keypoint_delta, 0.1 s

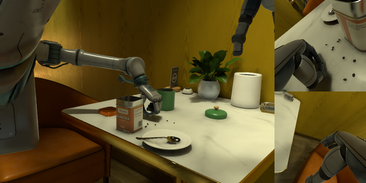R 233 10 445, 0 100 0, 95 0 30, 93, tips 15 -10 122, 21 103 119, 4 105 123, -13 105 119, -28 102 98. L 52 299 908, -6 100 -3, -80 -3 59, 0, tips 17 -40 104, 20 -52 103, 6 -35 84, -9 -31 76, -18 -31 68. Camera 1058, 0 21 98, 100 -2 0

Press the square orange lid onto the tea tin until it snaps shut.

R500500500t500500500 L501494500499501500499501500t500499500i500500499m500500500r501499499l500499501
